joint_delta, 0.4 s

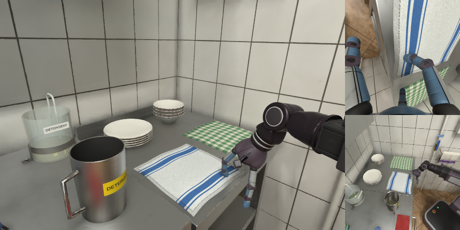R joints -21 28 28 12 -66 4, 592 254 861, 32 32 -89, 90 18 39, 125, tips 0 -97 140, 12 4 147, -88 51 136. Torso joints 600. Camera 60 466 1254, 94 -5 -35, -4 -100 2

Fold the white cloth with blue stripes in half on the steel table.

R516485485505495482497t500501500i495501499m500500500
